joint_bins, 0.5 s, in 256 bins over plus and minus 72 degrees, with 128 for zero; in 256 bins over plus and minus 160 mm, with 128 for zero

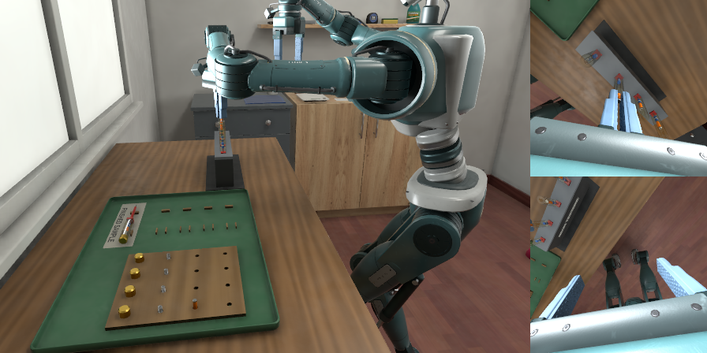R joints 103 10 -68 85 -78 115 -100, 417 -3 331, 0 0 -100, 0 -100 0, 110. L joints 90 37 -78 85 -91 102 -58, 522 199 192, 0 0 -100, 97 -26 0, 6. Torso joints 377. Base. Camera -187 1048 442, 51 -77 -38, -84 -55 0

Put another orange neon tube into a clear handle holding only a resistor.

128 128 128 128 128 128 128 255 127 128 128 128 127 127 128 0 128 128 128 128
